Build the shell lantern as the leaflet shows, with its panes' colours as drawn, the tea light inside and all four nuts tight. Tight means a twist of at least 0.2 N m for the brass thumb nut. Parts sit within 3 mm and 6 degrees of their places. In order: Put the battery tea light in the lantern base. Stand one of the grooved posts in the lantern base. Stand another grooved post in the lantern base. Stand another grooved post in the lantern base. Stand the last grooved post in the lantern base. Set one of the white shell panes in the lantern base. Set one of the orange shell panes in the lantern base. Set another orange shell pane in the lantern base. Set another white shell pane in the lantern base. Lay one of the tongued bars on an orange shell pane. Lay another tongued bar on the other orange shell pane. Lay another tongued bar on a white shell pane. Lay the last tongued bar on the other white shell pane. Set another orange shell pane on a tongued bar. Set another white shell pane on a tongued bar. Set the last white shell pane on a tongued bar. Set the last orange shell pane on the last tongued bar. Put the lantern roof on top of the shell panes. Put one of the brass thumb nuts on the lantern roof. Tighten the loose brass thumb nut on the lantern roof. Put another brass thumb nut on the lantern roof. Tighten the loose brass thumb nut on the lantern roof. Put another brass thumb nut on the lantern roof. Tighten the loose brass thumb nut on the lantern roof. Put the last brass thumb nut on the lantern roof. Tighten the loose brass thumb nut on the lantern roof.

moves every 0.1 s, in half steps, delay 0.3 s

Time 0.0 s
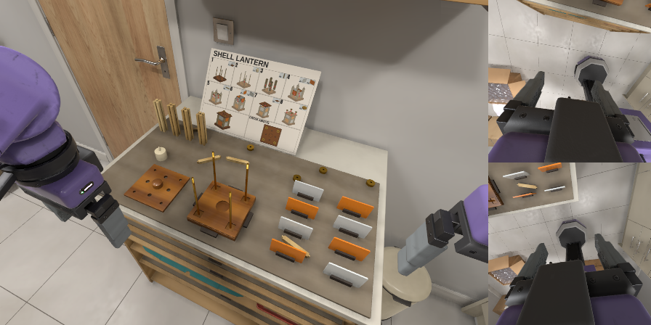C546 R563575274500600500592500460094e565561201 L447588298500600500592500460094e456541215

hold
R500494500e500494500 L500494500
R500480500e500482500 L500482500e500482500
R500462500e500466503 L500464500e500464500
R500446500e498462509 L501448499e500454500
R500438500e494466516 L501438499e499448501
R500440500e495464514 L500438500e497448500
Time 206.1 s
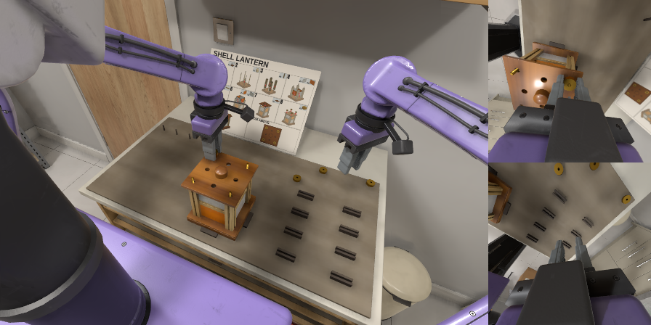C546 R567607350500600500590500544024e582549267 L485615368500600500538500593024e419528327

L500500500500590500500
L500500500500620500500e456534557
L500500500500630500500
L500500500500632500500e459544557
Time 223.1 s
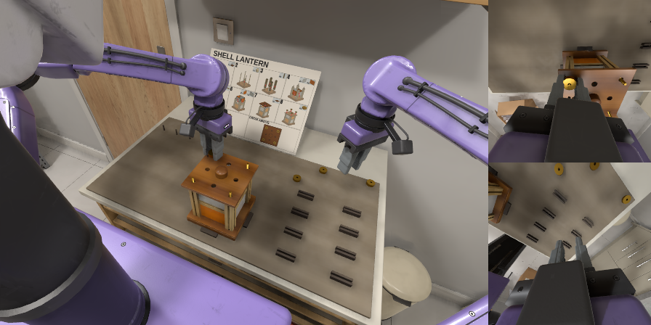C546 R567607350500600500590500544024e582549267 L484615368500600500573500432024e404545348

L503498500500632500500
L503498500500632500500e493548529
L503500500500632500500
L501500499499630499500
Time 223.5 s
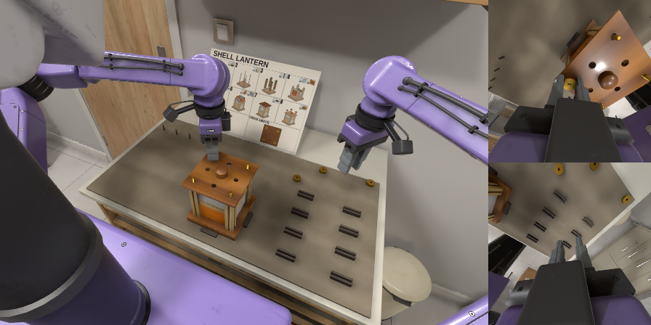C546 R567607350500600500590500544024e582549267 L484615368500600500499500400024e402554354

L501500499500630497500e500548521
L503500497501630499500
L503498497501632499500e504550520
L503498497501632499500
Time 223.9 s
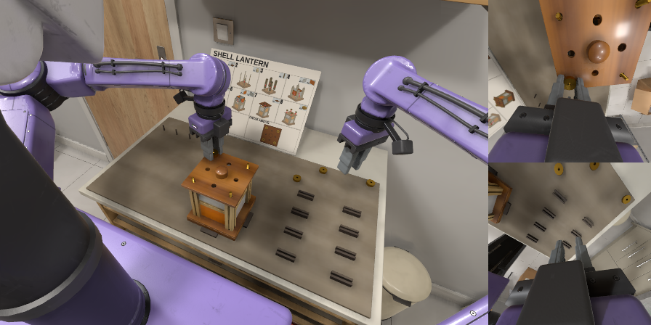C546 R567607350500600500590500544024e582549267 L484615369500600500425500434024e401562359

L503498497500632500500
L503498497500630500500e508546515
L503498497501630499500
L500498497501630499500
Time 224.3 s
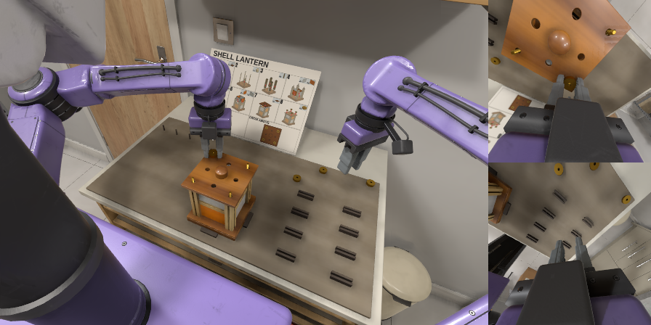C546 R567607350500600500590500544024e582549267 L485615369500600500401500512024e402571363

L500498497500632500500e509548511
L500498497500632500500
L501498499500632500500
L500498500500630500500e513546506
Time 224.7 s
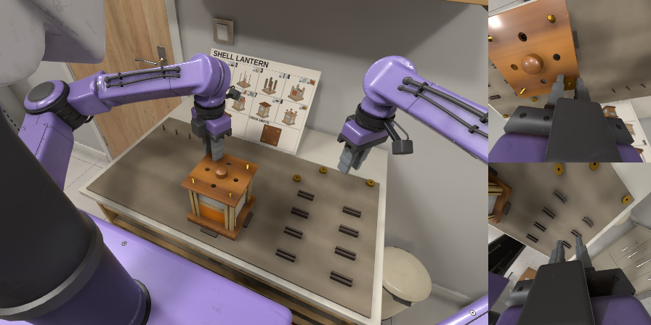C546 R567607350500600500590500544024e582549267 L485615369500600500442500581024e403579365

L499496499500606500500
L499496499500562500500
hold
hold
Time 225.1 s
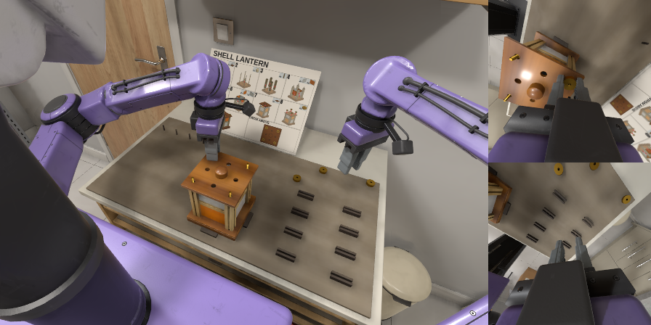C546 R567607350500600500590500544024e582549267 L485616368500600500521500598024e405588367

hold
hold
hold
L500494497
L500492497
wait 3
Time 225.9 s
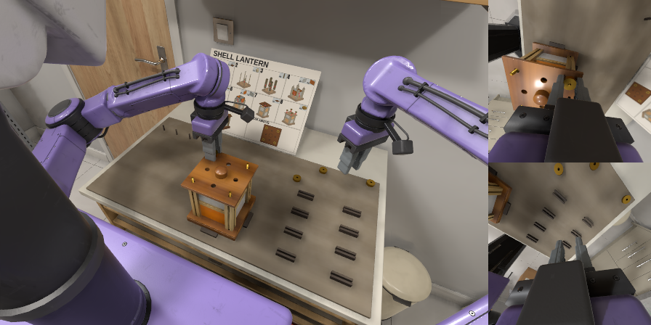C546 R567607350500600500590500544024e582549267 L485616368500600500538500593024e406590367

hold
L499494499499500499515
L499494499499500499513
hold
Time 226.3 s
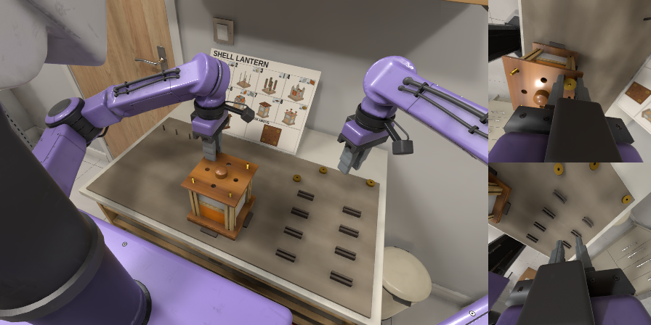C546 R567607350500600500590500544024e582549267 L485615368500600500538500593024e406590367

hold
L500502500500480500500
L500500500500438500500
L500500500500402500500e488464495
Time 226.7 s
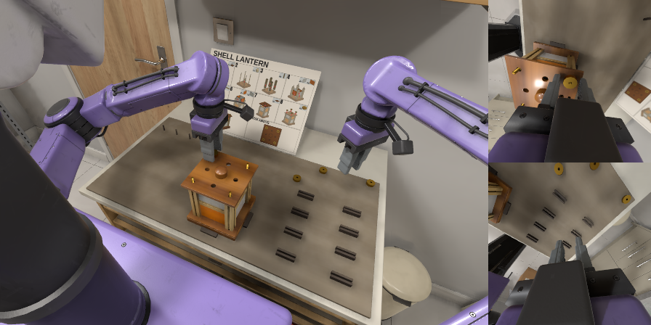C546 R567607350500600500590500544024e582549267 L485614368501600500538500593037e406590367

L500500500500382500500
L500500500500378500500e490462493
L500500500500378500500
L500500500500378500500
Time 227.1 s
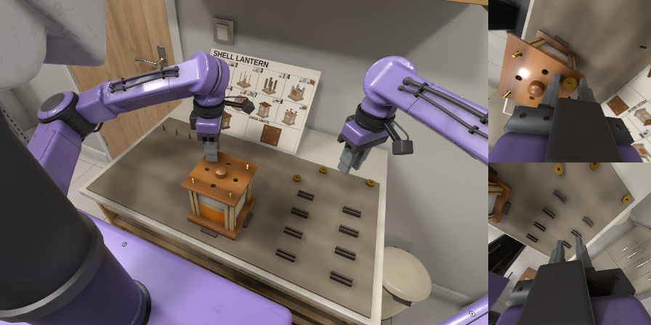C546 R567607350500600500590500544024e582549267 L485615368501600500497500600037e405586366

L500500500499378499500e491458489
L500498500499378499500
L500498500500378500500e492462488
L500498500500378500500
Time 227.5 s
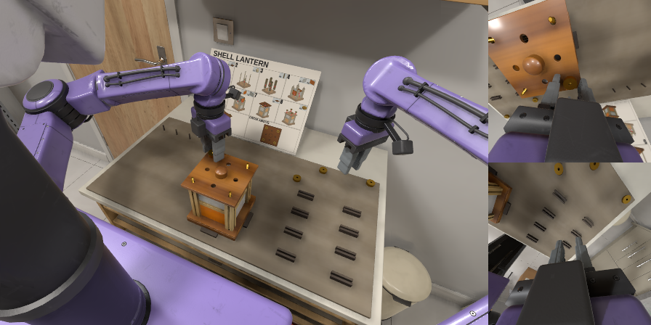C546 R567607350500600500590500544024e582549267 L485615368500600500427500569037e403578365

L500498500500378500500
L500498500500398500500e497466486
L499498499500438500500
hold
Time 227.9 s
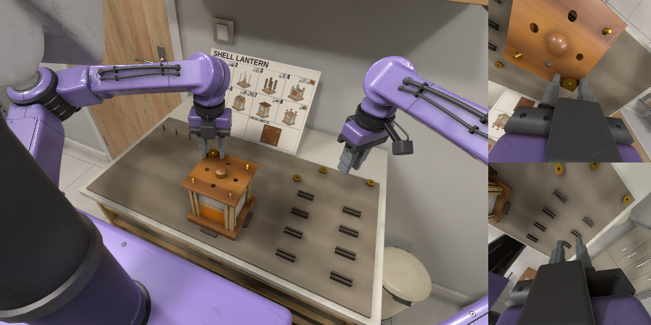C546 R567607350500600500590500544024e582549267 L485615368500600500400500497037e401571363

hold
L500500500500500500463
hold
hold
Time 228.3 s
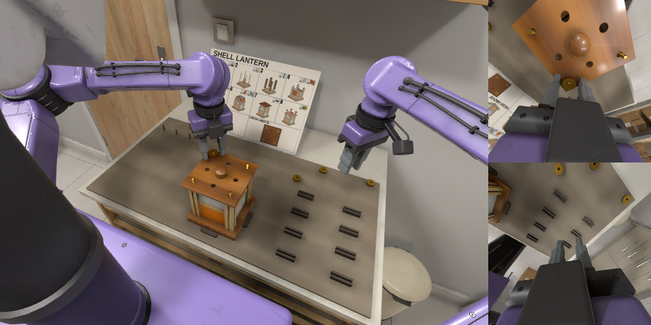C546 R567607350500600500590500544024e582549267 L484614368500600500408500461037e401566361

hold
L500500500500522500500
L500500500500564500500
L500500500500604500500e503534514
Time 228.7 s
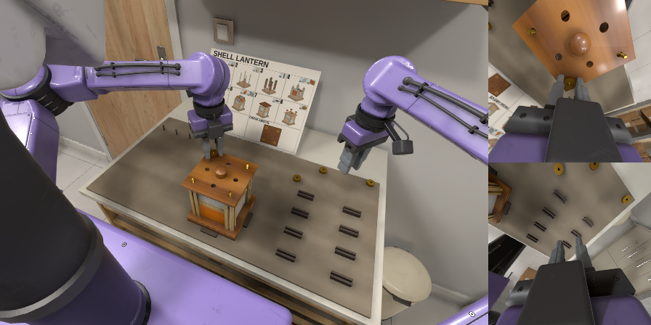C546 R567607350500600500590500544024e582549267 L484615368500600500408500461024e401566361

L500500500500624500500
L503500500500628500500e508550518
L503500500500628500500
L503500500500608500500
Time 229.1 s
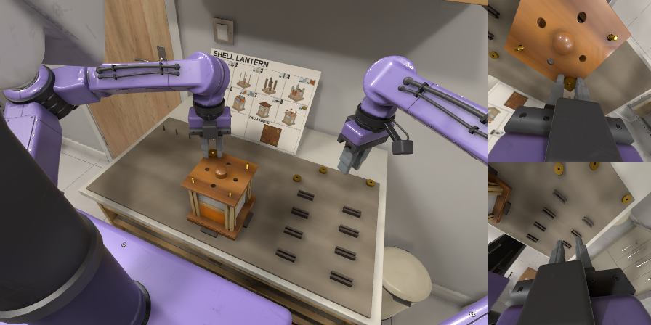C546 R567607350500600500590500544024e582549267 L484615368500600500400500504024e401569362

L503500500501568499500
hold
hold
hold
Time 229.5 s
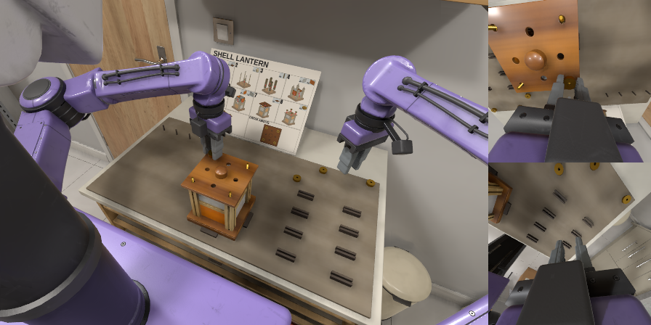C546 R567607350500600500590500544024e582549267 L484615368500600500428500569024e402577364

L501500499500504500520
hold
hold
L501500499
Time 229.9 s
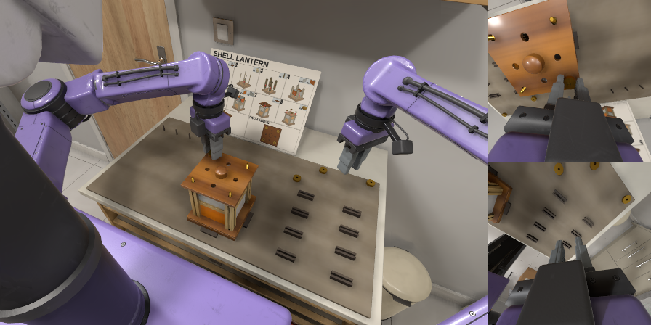C546 R567607350500600500590500544024e582549267 L485615368501600500432500574025e402578365

R499500501500498500520 L500498500
R495510509500494500500 L500486500
R490524517500488500500 L499468499
R483544533500480500500 L493452502
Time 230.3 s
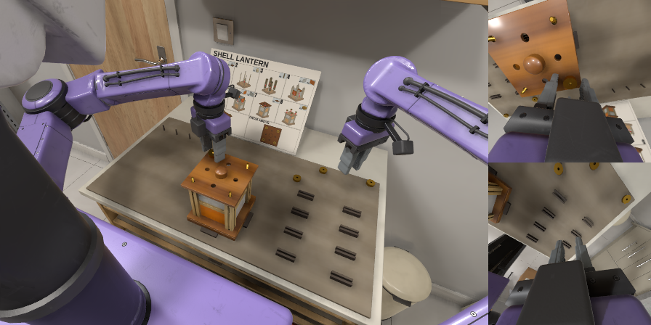C546 R567607350500600500590500544024e582549267 L485615368501600500433500575044e402578365

R477560546500472500500 L481446509500498500500e490474491
R472570558500464500500 L456460525500496500500e467488489
R468576565500460500500 L428482540500494500500e443504486
R465578565500460500500 L407498548499492501500e423516481
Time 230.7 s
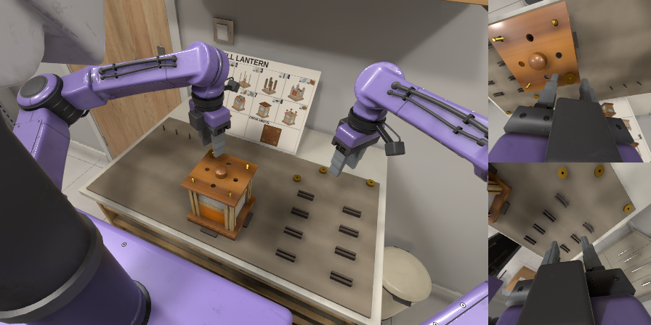C546 R565612354500600500586501552044e582550271 L484608368501600501433500575044e402575364

R462580566501460499500 L396504549499492501500e421520477
R461580564503460500500 L393504552499492501500
R463582564503460500500 L393504552501492501500
R466578564501462501500e471566565 L394502555501492501500
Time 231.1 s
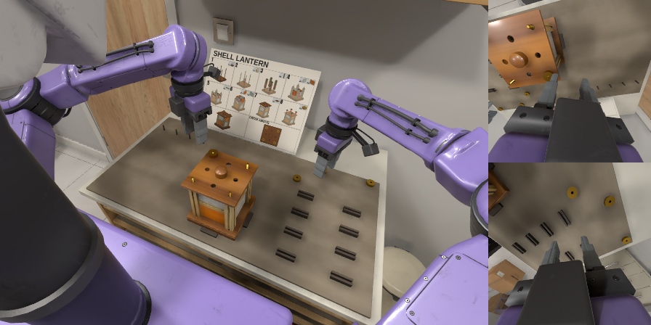C546 R559626365500600498570501571044e579557283 L471605375501600500430500572044e393575361

R470574562501464501500 L396502554501492501500
R480562546503472500500 L401502553499492501500
R487546529503482500500 L407504548499492501500
R495526512 L425504538499492501500
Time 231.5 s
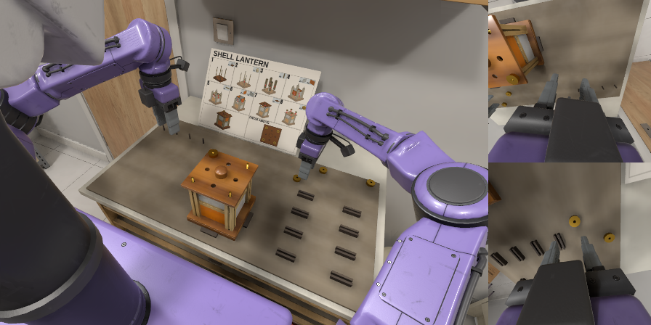C546 R553641377500600498551501586044e574567296 L451605385501600501427500568044e379578356

L447502525
L472500513501498501500
hold
hold
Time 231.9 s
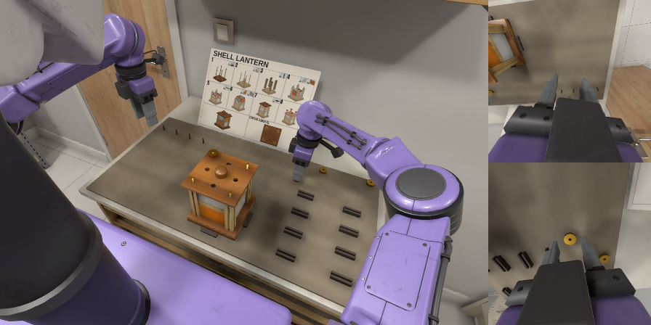C546 R550648382500600499541501591044e570575303 L435606393501600500424501565044e370581350

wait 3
L501502501
L501504501
hold
hold
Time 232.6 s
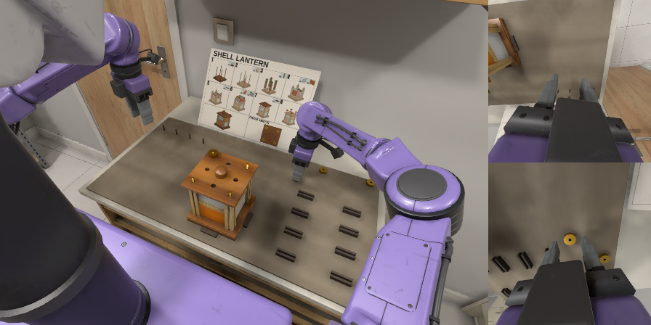C546 R550649382500600500541501591044e570575303 L433606395500600500423500564044e369582349

hold
R499512501
R499526501
R499536501
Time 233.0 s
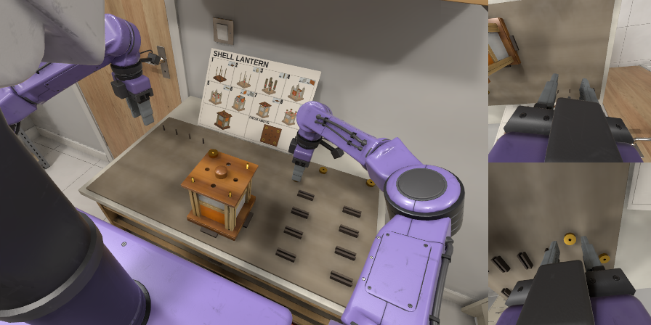C546 R550649382500600500541501591044e570575303 L433607395500600500423500564044e369582349

R501532501
R500522500
hold
hold
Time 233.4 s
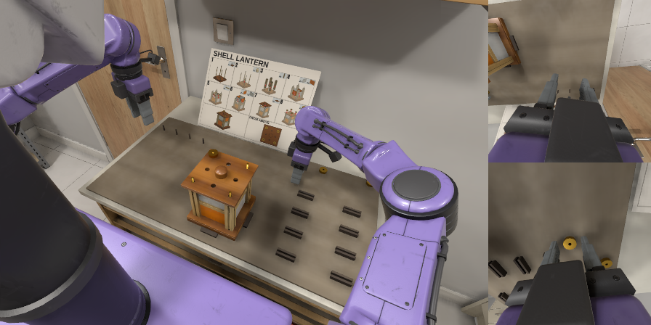C546 R550653382500600499541501591044e569577303 L433607395500600500423500564044e369582349

R500498500500500500460
R501498501500500500460
R501500501500500500465
R501500499
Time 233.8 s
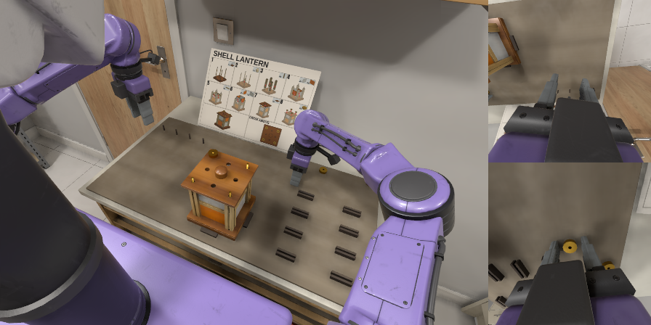C546 R550655382500600499541501591044e569578304 L433607395500600500423500564044e369582349

R500496497
R500482500
R497462500500498500500
R481434494500490500500
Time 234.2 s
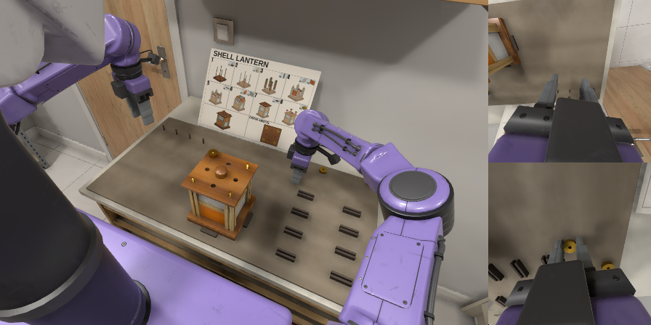C546 R550655382500600499541501591026e569578304 L433607395500600500423500564044e369582349

R464414483500480500500e502460486
R446404473500468500500
R435404465500462500500
R429404462500458500500
